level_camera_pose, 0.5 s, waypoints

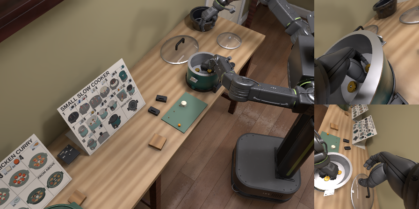R 259 1079 1319, 1 100 -1, -95 0 -32, 35, tips 13 15 104, 20 63 105, 5 63 105, -8 34 55, -18 33 50. L 294 1332 1249, 16 98 11, 62 -2 -79, 18, tips 12 -19 104, 13 -60 105, 5 -37 59, -8 -34 53, -18 -34 47. Base. Camera 1399, 0 80 60, 100 0 0
R565770580501600499405500468035t500500500i500500500m500500500r500500500l500500500 L573833562516598511562498421018t500500500i500500500m500500500r500500500l500500500 B500500500

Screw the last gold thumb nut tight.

R565770580501600499405501468036 L573833562516598511562498421000t498482496i503517497l500500499
